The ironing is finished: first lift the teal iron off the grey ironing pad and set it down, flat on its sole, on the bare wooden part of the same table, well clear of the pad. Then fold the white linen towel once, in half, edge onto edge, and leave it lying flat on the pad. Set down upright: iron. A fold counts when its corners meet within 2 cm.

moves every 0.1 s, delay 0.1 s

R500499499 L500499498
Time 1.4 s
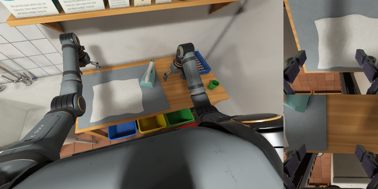C562 R557645358500600500597500522106e575614283 L417637366500600500598500522106e435592287

R494498505501502500500
R486497514502505501500
R475496526504509502500
R467495536505513503500
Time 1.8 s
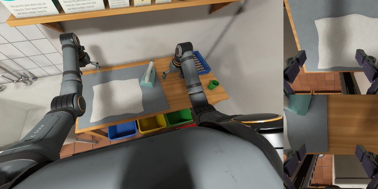C562 R554645361500600501598500519106e572614284 L417637366500600500598500522106e435592287

R461494542507515503500
R459494545507516503500
R458493545507515503500
R458493545507515503500
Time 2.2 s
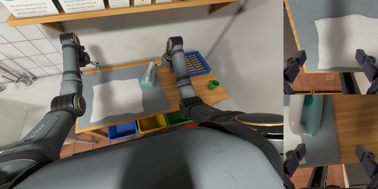C562 R540643377497600508600503500106e556610295 L417637365500600500598500522106e435592286

R459493544508515503500
R460493544508516503500
R465494538507514503500
R472494530506511503500
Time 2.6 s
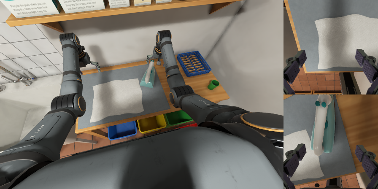C562 R528642391496599515599507484106e548604302 L417637365500600500598500522106e435593286

R482496519505507502500
R491497509
hold
hold
